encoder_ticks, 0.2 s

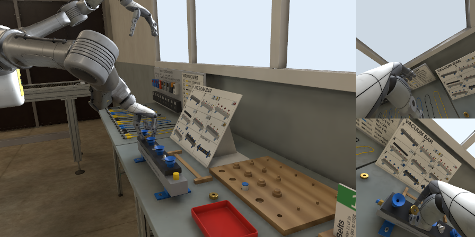R joints 52 77 -87 136 20 -74 107, 519 -309 94, -1 -1 -100, 96 -29 0, 11, tips 16 32 134, 16 71 135, 7 47 71, -11 44 62. L joints 110 37 -67 70 -103 90 -123, 673 -30 506, 0 0 -100, -100 0 0, 104, tips 9 10 133, 25 -112 135, 6 -113 135, -11 -113 131. Torso joints 766. Camera 85 -1242 415, 51 82 -24, 84 -54 -5
2639,2921,1057,3596,2277,1201,3269,11,16,32,134,16,71,135,7,47,71,-11,44,62,3302,2464,1287,2850,881,3067,650,104,9,10,133,25,-112,135,6,-113,135,-11,-113,131,766

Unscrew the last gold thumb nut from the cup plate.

2631,2991,1041,3566,2239,1467,3049,0,16,43,131,18,60,132,7,47,69,-11,45,61,3302,2464,1287,2848,881,3067,648,104,9,10,133,25,-112,135,6,-113,135,-11,-113,131,766
